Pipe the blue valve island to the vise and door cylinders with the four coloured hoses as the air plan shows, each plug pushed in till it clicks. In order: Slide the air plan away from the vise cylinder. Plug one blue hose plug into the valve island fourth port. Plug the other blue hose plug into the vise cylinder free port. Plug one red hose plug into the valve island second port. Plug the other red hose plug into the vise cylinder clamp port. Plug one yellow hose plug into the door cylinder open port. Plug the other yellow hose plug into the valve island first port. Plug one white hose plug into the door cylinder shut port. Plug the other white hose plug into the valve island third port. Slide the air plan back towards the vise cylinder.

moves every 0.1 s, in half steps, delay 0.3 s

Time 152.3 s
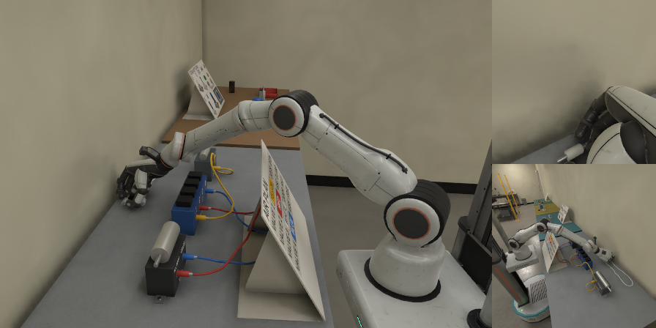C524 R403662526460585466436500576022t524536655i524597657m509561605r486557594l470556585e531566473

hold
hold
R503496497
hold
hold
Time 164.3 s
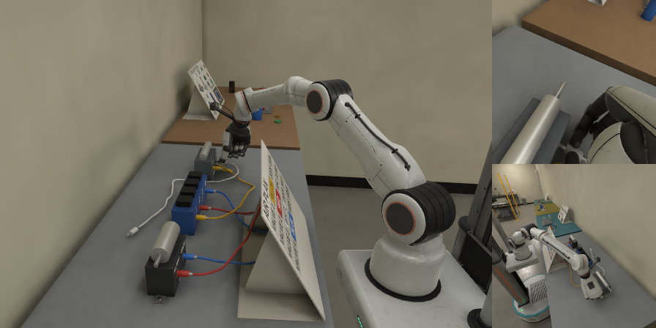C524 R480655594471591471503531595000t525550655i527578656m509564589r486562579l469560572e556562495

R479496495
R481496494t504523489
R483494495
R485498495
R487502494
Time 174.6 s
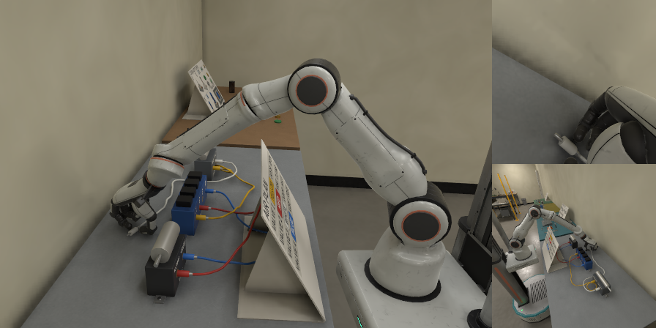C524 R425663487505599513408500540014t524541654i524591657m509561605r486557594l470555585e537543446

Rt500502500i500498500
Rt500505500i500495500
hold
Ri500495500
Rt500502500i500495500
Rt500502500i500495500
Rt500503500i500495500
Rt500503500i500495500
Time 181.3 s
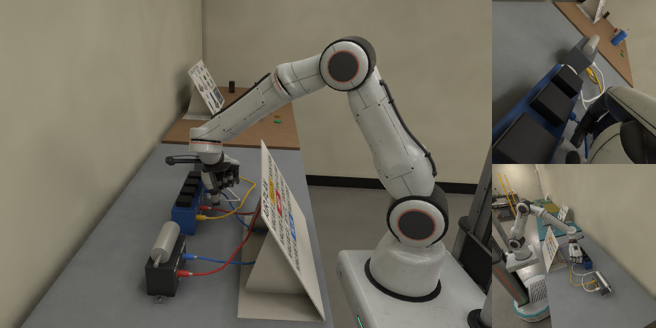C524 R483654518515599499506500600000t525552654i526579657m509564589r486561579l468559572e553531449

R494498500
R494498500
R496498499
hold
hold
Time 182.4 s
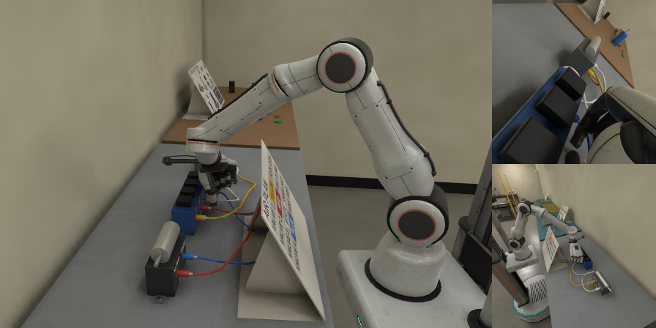C524 R481654518515599499507500600000t526552655i529579657m509564589r486561579l468559572e552532449

R482494498
R480498499
R480502499t505523486
hold
R489498498
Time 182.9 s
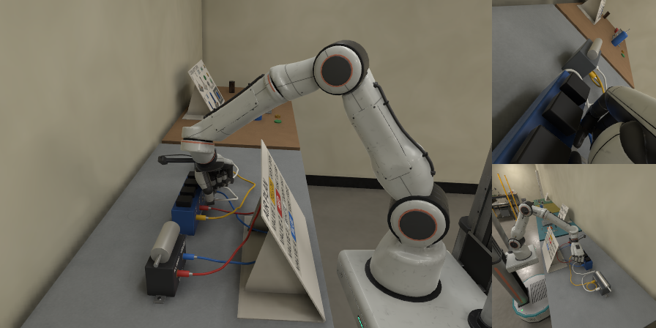C524 R478654518515599498508501600000t522552655i526580657m509564589r485561580l469559573e550534450

R490496497
hold
hold
R499498498
R506498498
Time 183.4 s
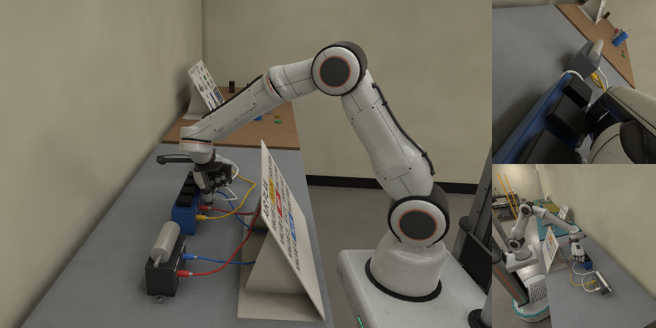C524 R477654518514599498508501600000t522552655i526580657m509564589r485561580l469559573e549534450

R508500497
R506500498t504518490i504482489
Rt501506497i501493497
Rt500499500i500501500l500500501
R504500499l500500501
Rt500498500i500502500l501500500
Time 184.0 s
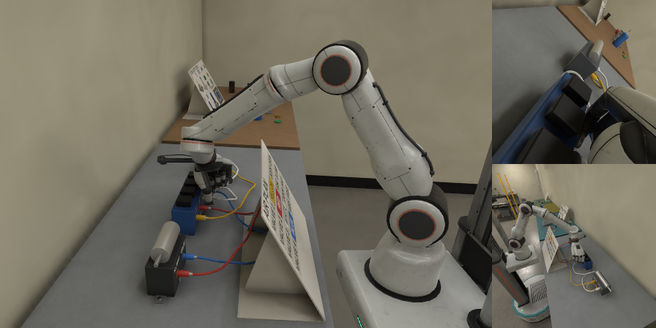C524 R477654518514599499507500600000t522552655i526580657m509564589r485561580l469559573e550533450

Rt500498500i500502500l501500500
Rt500494500i499506500m500499503r500499502l501499501
Rt501488501i499512499m500499508r501496505l500499502
Rt502487501i499509499m500497510r501498508l502497505
Rt502489501m500499510r500499505l502498508
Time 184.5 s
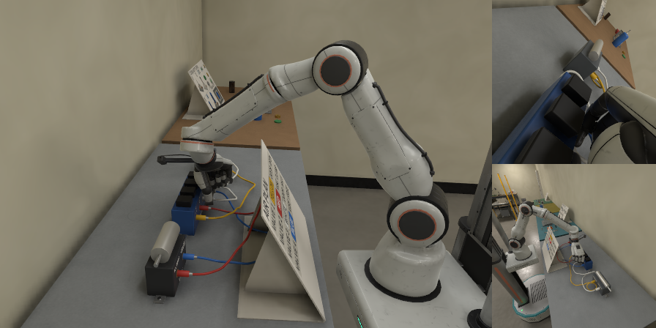C524 R477654518515599498507501600002t522550655i526583657m509564589r485561579l468559573e550533450

Rt502494500i499503501m500500508r500500503l501498507
R501488497t502496500r500500503l500499505
R502462495t502498500m500501503
R505436483501502504500t501503500i500499500r500500503l501500502
R511424466499502509500t499505500r500500503
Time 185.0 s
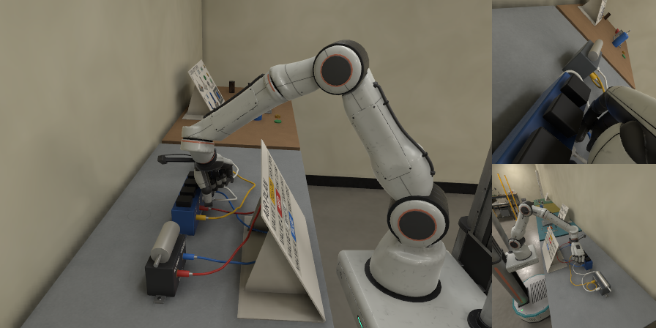C524 R478653518514599498507501600017t523538654i525591656m509561602r486558587l470556581e550533450

R516418450496502512500t499505500r500500503
R517414443495504515500r500500503l500500501
R517414441495504515500
R517416441495502515500t500501500
R516414439495502515500
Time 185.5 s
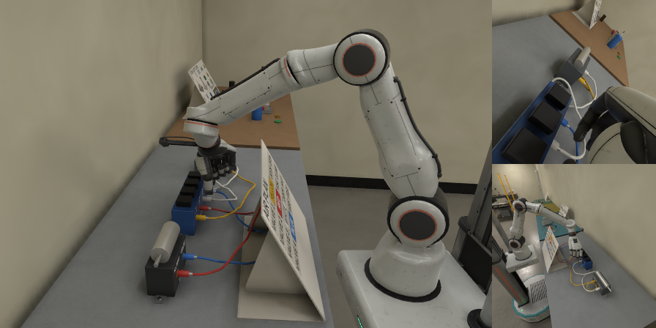C524 R479638511508600498508502600016t524540655i524592656m509562605r486558592l470555584e561526444

R520416439493502515500
R520416439494500517500
R523418440492500518500
R525418440492500520500
R527418439492500520500
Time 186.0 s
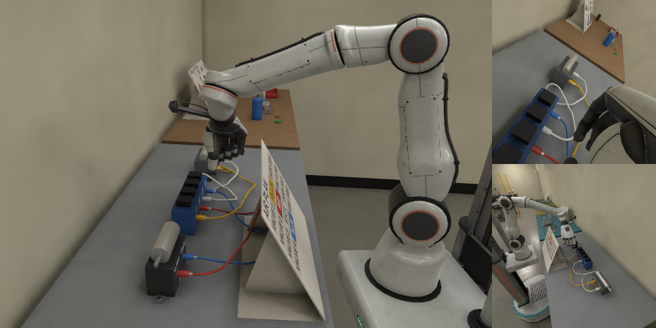C524 R482615494492600494510506599014t524542655i524592656m509562605r486557594l470555585e583518434

R525424442492500518500
R522432449493500515500
R519446459492500514500
R517456466493498511500
R511472479495498508500
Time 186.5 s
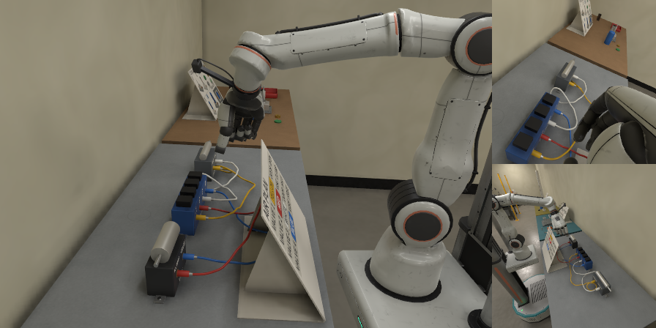C524 R488593478473596490509513599014t524542655i524592656m509562605r486557594l470555585e606518427

R504488492497500503500
R500498500
hold
hold
hold
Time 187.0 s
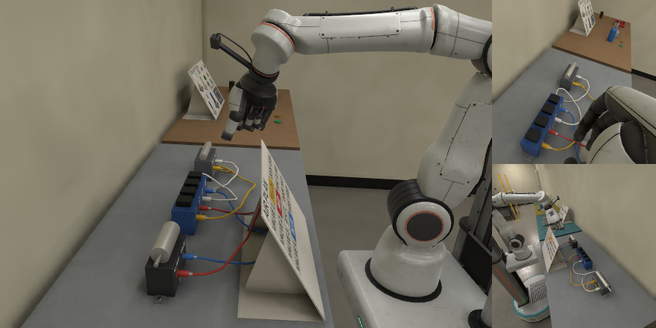C524 R491583470465592486507517598014t524542655i524592656m509562605r486557594l470555585e617519425

hold
hold
R499498503
hold
R500500500
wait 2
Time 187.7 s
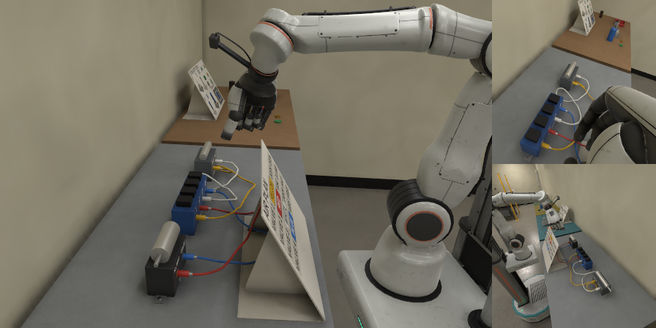C524 R490583470465593486507518598014t524542655i524592656m509562605r486557594l470555585e616519425

B497495500
B491487500
B484477500
B479469500
B474461500
B470455500
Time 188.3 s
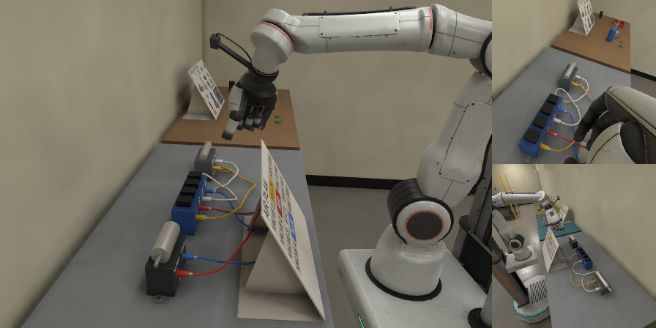C524 R492583472465593486507517598014t524542655i524592656m509562605r486557594l470555585e618519428

B466450499
B465447499
B463445500
B463445500
B465447500
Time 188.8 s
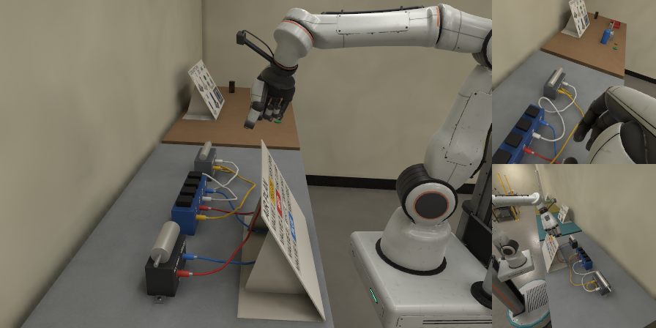C524 R507583498465593486507518598014t524542655i524592656m509562605r486557594l470555585e635519457

B467451500
B471456500
B475462499
B480470499
B486479500
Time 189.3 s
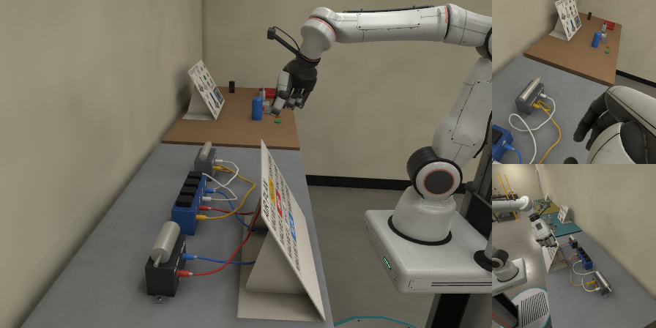C524 R524583525465592486507518598014t524542655i524592656m509562605r486557594l470555585e649519480

B492489500
hold
hold
hold
hold
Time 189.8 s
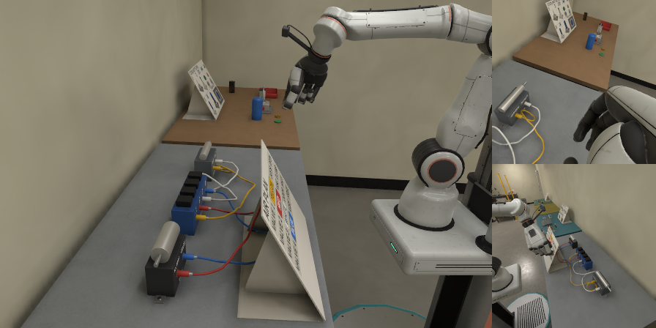C524 R533583541465592486507518598014t524542655i524592656m509562605r486557594l470555585e658519495

hold
R505516479
R510534453501502497500
R516546434500504496500
R520554427500504496500
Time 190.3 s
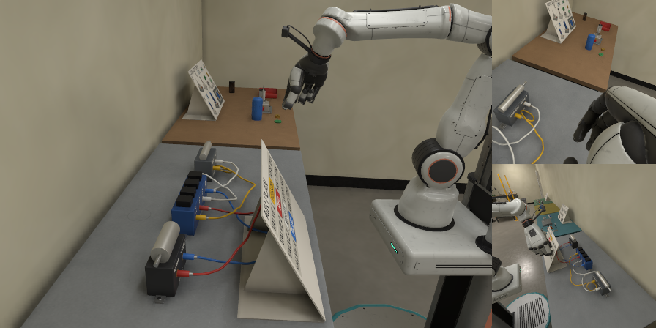C524 R533583540465593486507518598014t524542655i524592656m509562605r486557594l470555585e659519495

R522560421501504497500
R524562416501504497500
R526564416503504497500
R528566415502504495500
R529566417500502496500
